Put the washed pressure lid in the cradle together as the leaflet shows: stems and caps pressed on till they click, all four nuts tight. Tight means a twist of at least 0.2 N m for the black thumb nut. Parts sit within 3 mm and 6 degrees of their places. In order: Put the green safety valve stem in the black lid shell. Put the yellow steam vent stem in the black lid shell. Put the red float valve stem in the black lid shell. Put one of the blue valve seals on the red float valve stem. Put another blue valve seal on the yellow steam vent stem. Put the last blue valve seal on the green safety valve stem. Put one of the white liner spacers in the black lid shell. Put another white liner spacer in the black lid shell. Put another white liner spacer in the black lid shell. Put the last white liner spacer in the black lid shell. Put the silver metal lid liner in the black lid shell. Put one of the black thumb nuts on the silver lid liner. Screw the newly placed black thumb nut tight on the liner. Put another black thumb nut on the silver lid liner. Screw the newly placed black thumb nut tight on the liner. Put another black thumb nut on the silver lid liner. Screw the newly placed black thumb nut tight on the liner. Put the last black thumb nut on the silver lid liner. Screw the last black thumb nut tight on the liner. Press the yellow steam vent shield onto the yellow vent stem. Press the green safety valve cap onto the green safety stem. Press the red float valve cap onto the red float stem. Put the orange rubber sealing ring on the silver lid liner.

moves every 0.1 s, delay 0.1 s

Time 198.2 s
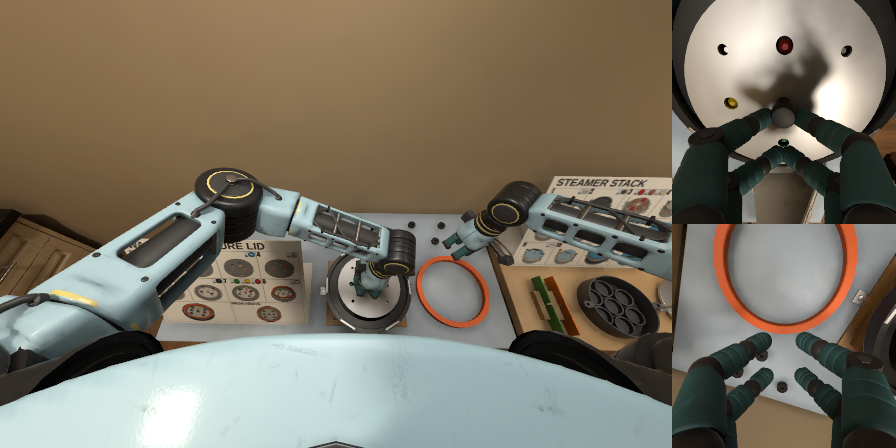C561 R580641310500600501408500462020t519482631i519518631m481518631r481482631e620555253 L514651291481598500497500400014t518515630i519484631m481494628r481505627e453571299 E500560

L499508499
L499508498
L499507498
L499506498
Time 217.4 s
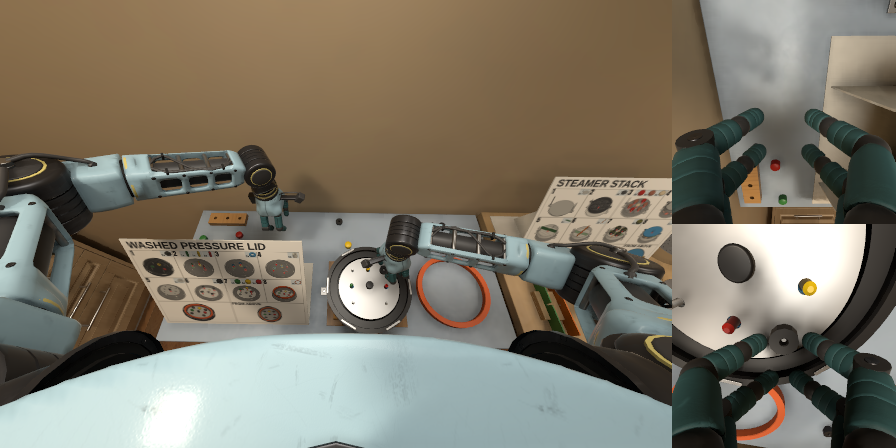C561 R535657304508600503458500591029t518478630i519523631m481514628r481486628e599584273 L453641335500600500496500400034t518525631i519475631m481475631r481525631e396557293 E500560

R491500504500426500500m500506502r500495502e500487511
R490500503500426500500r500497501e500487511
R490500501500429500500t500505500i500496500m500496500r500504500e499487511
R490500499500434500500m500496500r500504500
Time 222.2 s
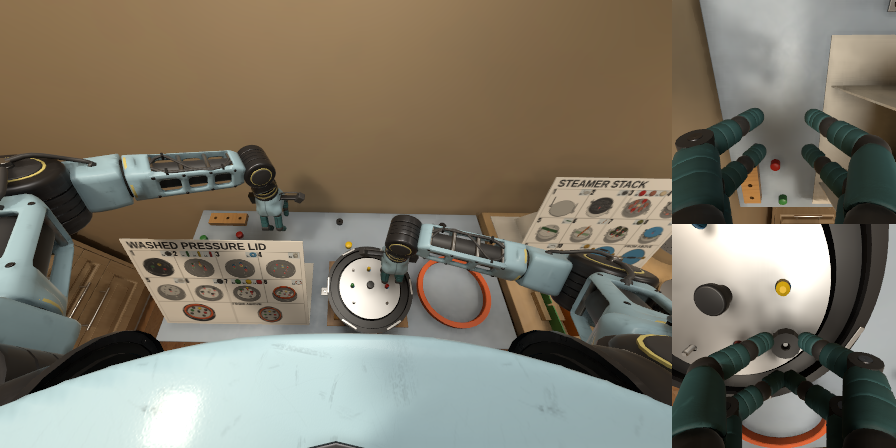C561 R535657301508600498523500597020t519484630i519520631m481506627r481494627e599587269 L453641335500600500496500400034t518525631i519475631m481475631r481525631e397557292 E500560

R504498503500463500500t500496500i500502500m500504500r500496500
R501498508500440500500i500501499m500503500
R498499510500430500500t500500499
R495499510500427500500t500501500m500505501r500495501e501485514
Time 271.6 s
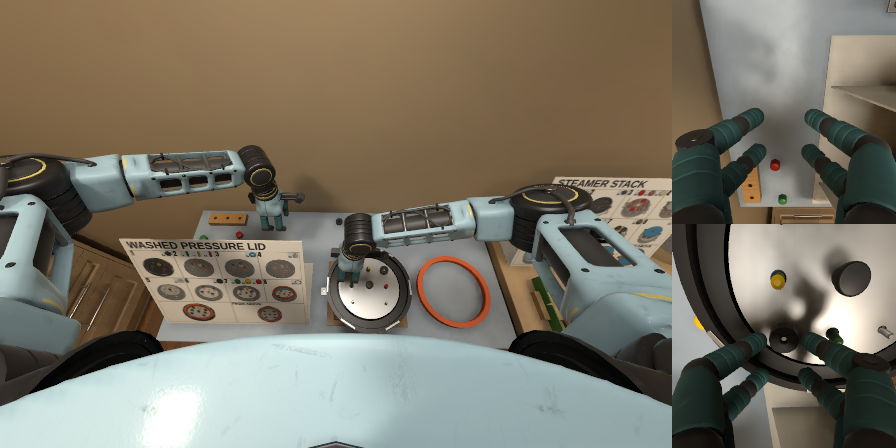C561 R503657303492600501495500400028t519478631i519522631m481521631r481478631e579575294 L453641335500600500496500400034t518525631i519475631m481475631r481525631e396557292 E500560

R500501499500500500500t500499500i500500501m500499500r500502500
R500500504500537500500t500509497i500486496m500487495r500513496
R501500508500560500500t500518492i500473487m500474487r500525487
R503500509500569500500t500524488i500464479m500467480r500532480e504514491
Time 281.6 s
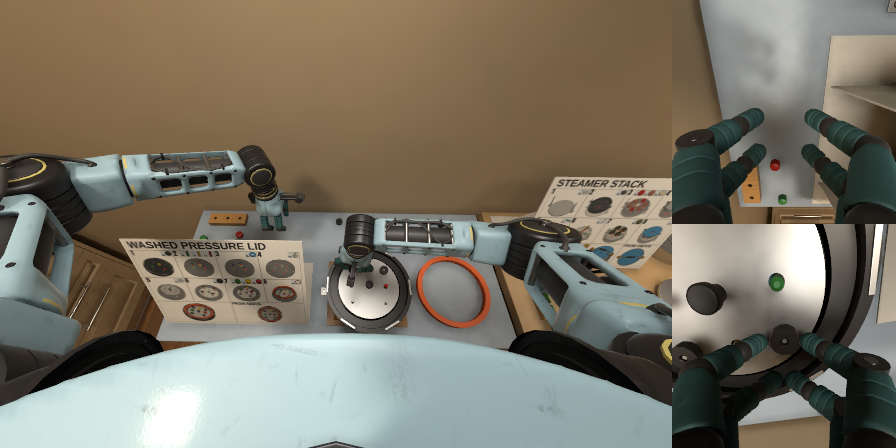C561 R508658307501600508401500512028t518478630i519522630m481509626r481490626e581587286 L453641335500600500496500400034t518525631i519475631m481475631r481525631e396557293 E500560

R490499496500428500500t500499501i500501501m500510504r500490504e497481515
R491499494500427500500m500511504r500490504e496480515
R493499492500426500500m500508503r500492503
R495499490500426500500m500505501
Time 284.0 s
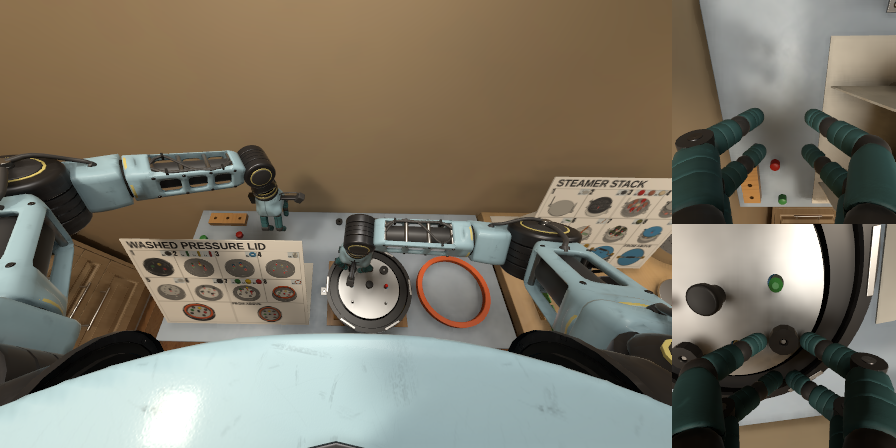C561 R508657307501600508401500512028t519478630i519522631m481509627r481491627e581586286 L453641335500600500496500400034t518525631i519475631m481475631r481525631e396557293 E500560

R490500496500427500500t500500501i500501500m500511503r500489503
R491500494500427500500m500511504r500489504e496481515
R493499492500427500500t500499500m500507502e496480514
R495499490500427500500t500499500m500504501r500496501e495481513
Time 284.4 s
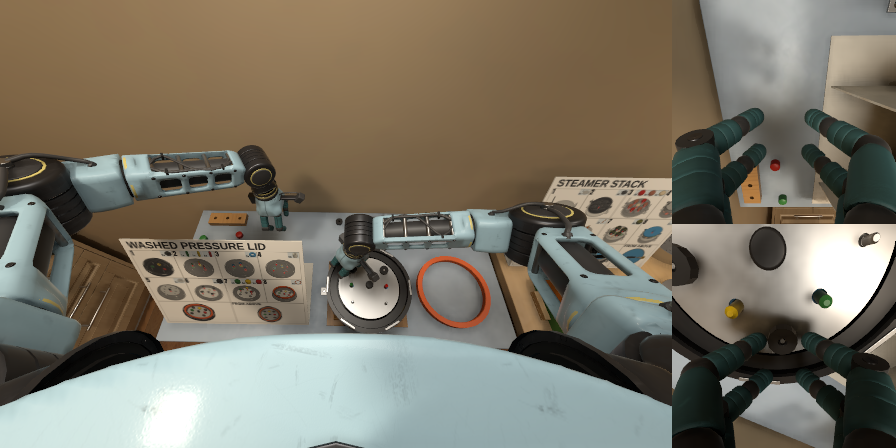C561 R505657306495600506427500432029t519477631i519523631m481520630r481480630e580581290 L453641335500600500496500400034t518525631i519475631m481475631r481525631e396557293 E500560

R497499489500426500500r500497501e495481512
R499500489500429500500t500504500i500495500m500497500r500504500
R501501489500434500500r500504500
R502501491500448500500t500505500i500495500m500496501r500505500
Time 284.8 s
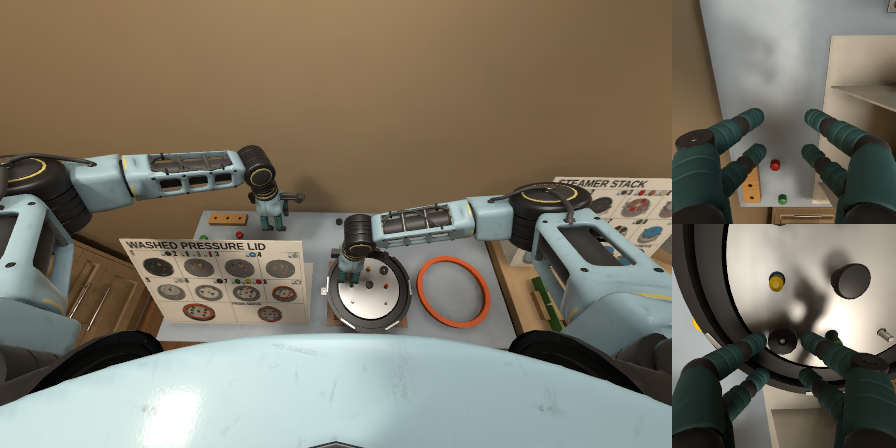C561 R503658302492600500505500400026t519479631i519521631m481521630r481479631e578574295 L453641335500600500496500400034t518525631i519475631m481475631r481525631e396557292 E500560

R501500494500469500500t500501500i500499500m500500501r500501500
Rt500510496i500485494m500487495r500513495
R500500498t500519492i500472486m500474487r500526487
Rt500524489i500465480m500469482r500531482
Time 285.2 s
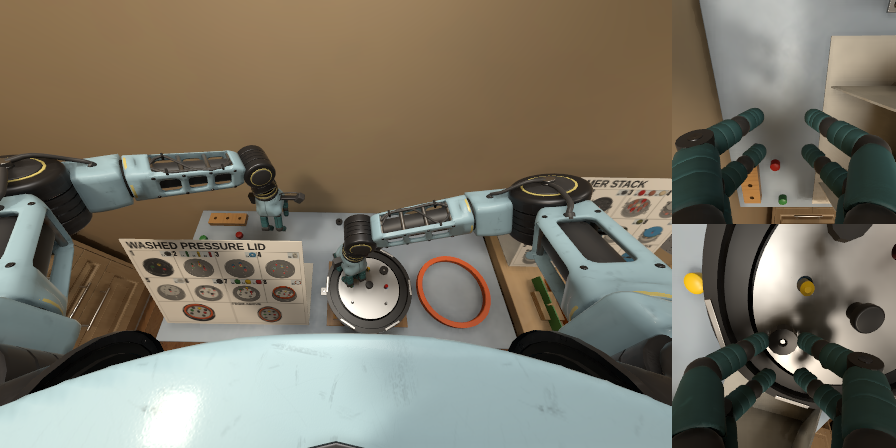C561 R504658301493600497541500409021t519481631i519518631m481513629r481488629e577572296 L453641335500600500496500400034t518525631i519475631m481475631r481525631e396557292 E500560

Rt500520491i500469484m500482490r500518490
R500499500500511500500t500514495i500478491m500493497r500507497
R499499503500530501500t500509497i500485494m500499500r500501500
R499499506500550501500
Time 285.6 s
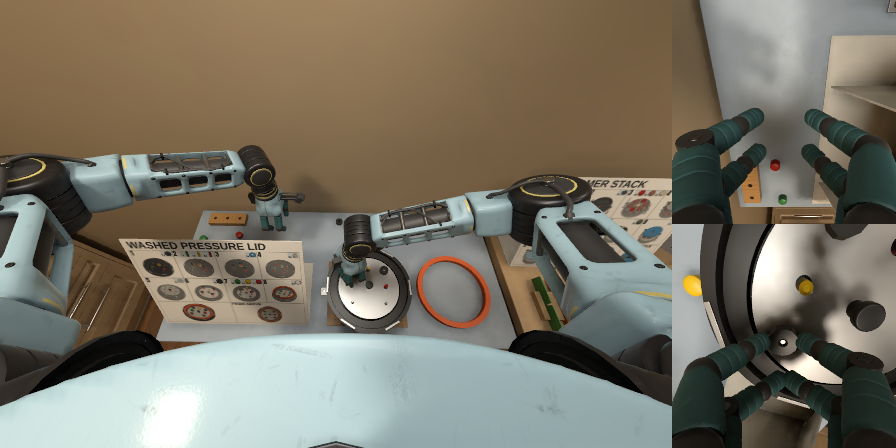C561 R504658301493600497538500408020t519482630i519517630m481506626r481495626e577572296 L453641335500600500496500400034t518525631i519475631m481475631r481525631e396557292 E500560

R500500509500563500500i500484494
R502500510500570500500t500513496i500481492m500494497r500506497
R504500510500573500500t500515495i500477490m500490495r500510495e504515490
R506499509500574500500t500517493i500473487m500487493r500513493e504515490
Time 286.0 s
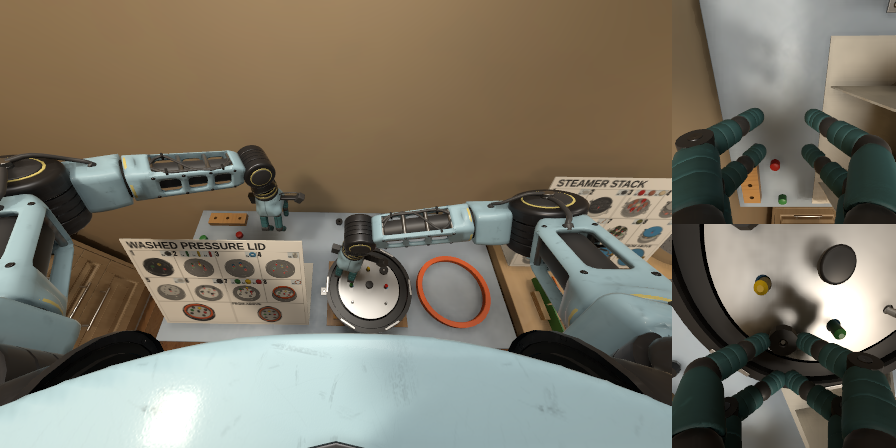C561 R504658304492600503461500408020t519482630i519518631m481507626r481494626e579577293 L453641335500600500496500400034t518525631i519475631m481475631r481525631e396557293 E500560

R508499507500574500500t500519492i500470484m500484491r500515491e503515489
R510499504501574500500t500521490i500467481m500482488r500518488e503517488
R511500502501574500500t500522489i500466480m500480487r500519487e502517487
R511500500501571500500t500512495i500481492m500490494r500510494
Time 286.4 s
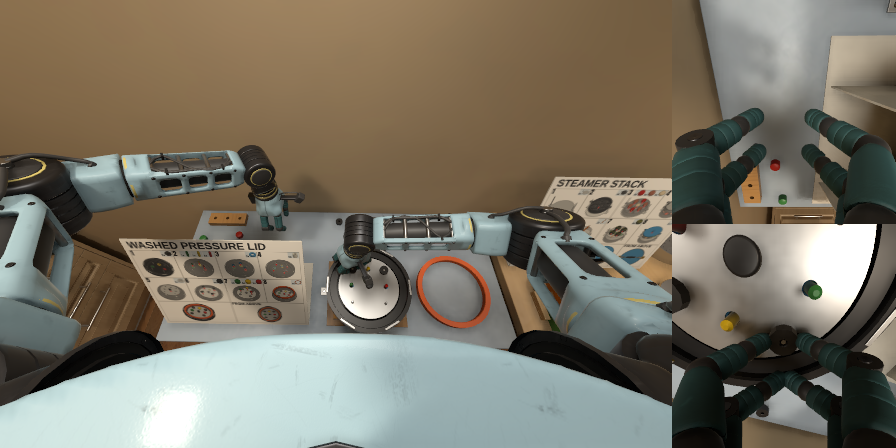C561 R507658307498600508404500472019t519482630i519517630m481506626r481495626e580582289 L453641335500600500496500400034t518525631i519475631m481475631r481525631e396557292 E500560

R510500498500566500500t500499500i500501500m500501500r500500501
R506499498t500497500i500502500m500502500r500498500
R500498500500501500500t500496500i500504500m500504500r500496500
R495498500501463500500t500497500m500503500
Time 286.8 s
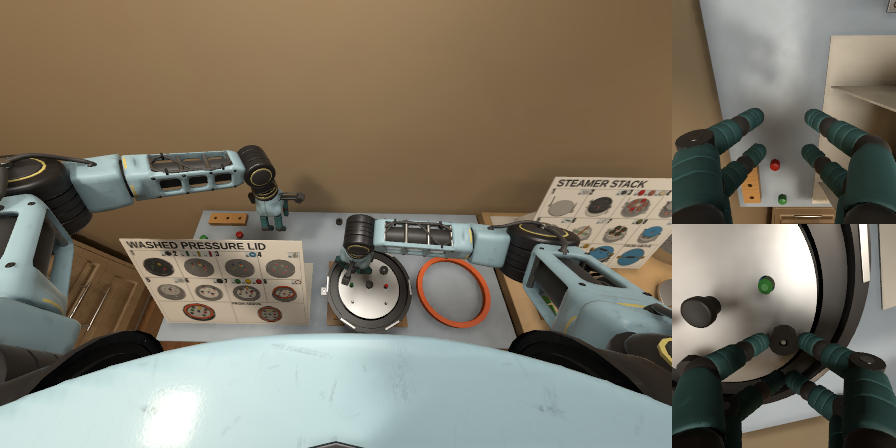C561 R510658307503600507407500537024t519480630i519520631m481508626r481493627e581588285 L453641335500600500496500400034t518525631i519475631m481475631r481525631e396557293 E500560

R492498500501440500500m500504501r500496501
R490499498500431500500t500500501i500502500m500508503r500490503
R490499496500428500500t500500501m500510504r500488504e496480516
R490499494500427500500t500499501m500509503r500489503
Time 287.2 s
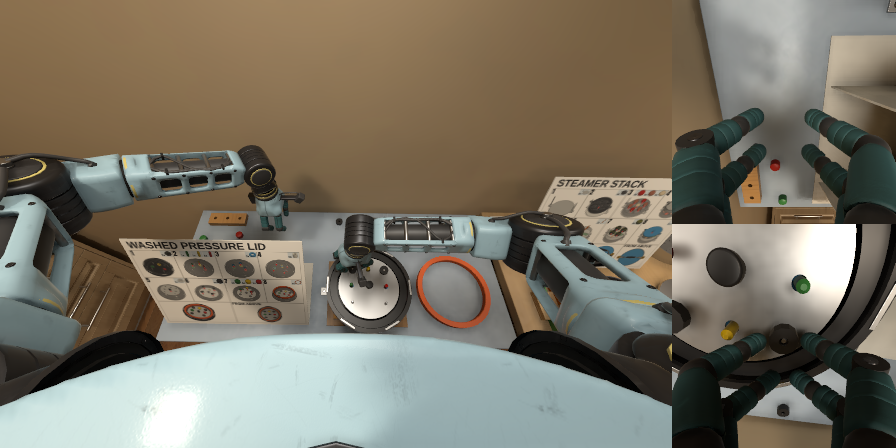C561 R506658307497600508405500470029t519478630i519522631m481514628r481486628e581584288 L453641335500600500496500400034t518525631i519475631m481475631r481525631e396557293 E500560

R493499492500426500500m500507502r500493502
R495499490500426500500r500496501
R497500489500426500500
R498500488500429500500t500505500i500496500m500496500r500504500
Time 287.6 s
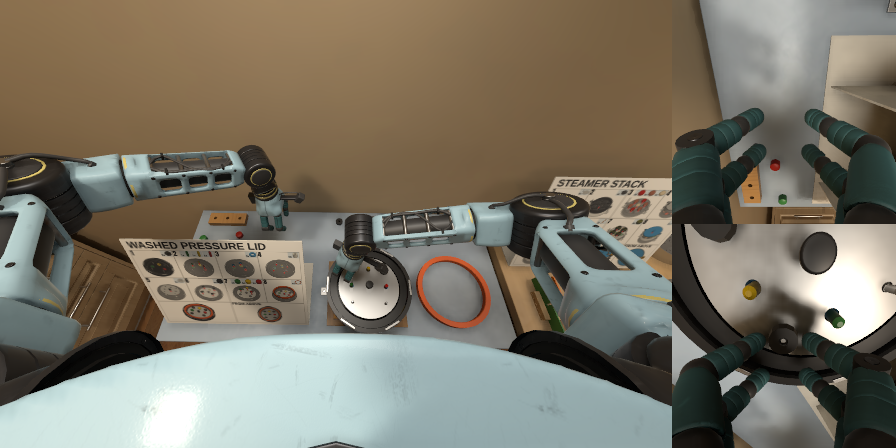C561 R504657304492600503463500407030t519477631i519523631m481522631r481478631e580577292 L453641335500600500496500400034t518525631i519475631m481475631r481525631e396557292 E500560

R500500489500434500500
R501500491500448500500t500505500
R501500494500469500500t500501499i500500501m500500501r500499500
Rt500509497i500487496m500487496r500512496
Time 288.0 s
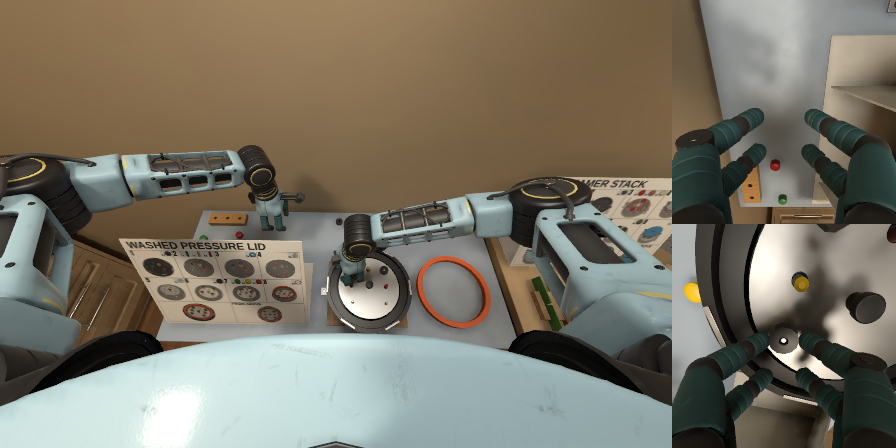C561 R503658301492600497535500406024t519481631i519520631m481518631r481482630e578573295 L453641335500600500496500400034t518525631i519475631m481475631r481525631e396557292 E500560

Rt500518492i500473488m500474488r500526488
Rt500524488i500465480m500467480r500533481
Rt500522490i500469483m500479487r500521488
R501499499500505500500t500524489i500466481m500480487r500520488
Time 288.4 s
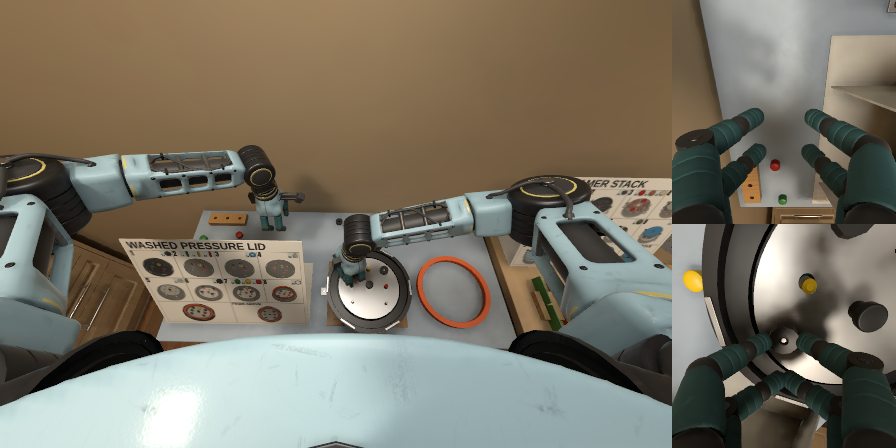C561 R503658301492600497541500409019t519483630i519518630m481505626r481495626e577572296 L453641335500600500496500400034t518525631i519475631m481475631r481525631e396557292 E500560

R501500500500511500500i500465480m500479487r500521487
R501500502500522500500
R501499504500533500500e502504497
R501499504500536500500
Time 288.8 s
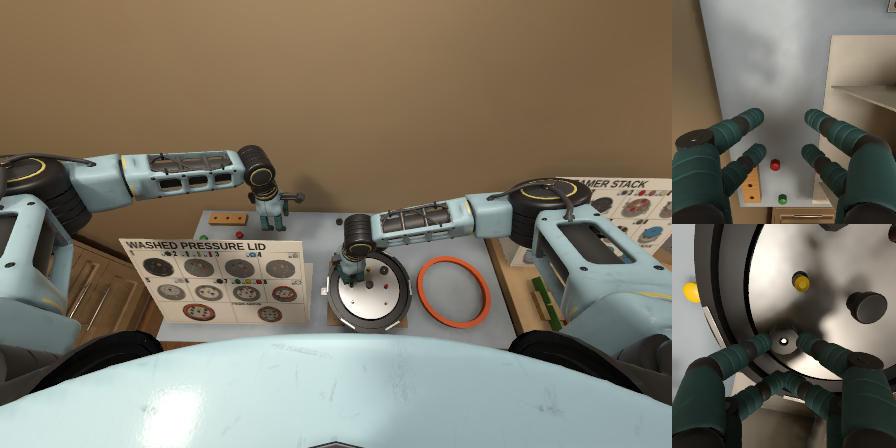C561 R504658301492600498525500403018t518483630i519517630m481505626r481495626e578573295 L453641335500600500496500400034t518525631i519475631m481475631r481525631e396557292 E500560

R501499503500530500500
R502499502500522500500
R502499501500518500500
R502499501500517500500
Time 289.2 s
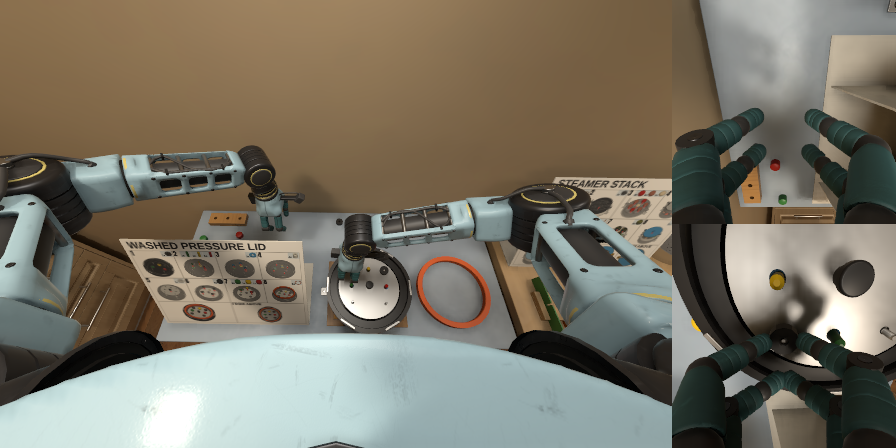C561 R503658303491600500492499400019t518483630i519517630m481505626r481495626e579575294 L453641335500600500496500400034t518525631i519475631m481475631r481525631e396557292 E500560

R501499498500496500500
hold
hold
hold
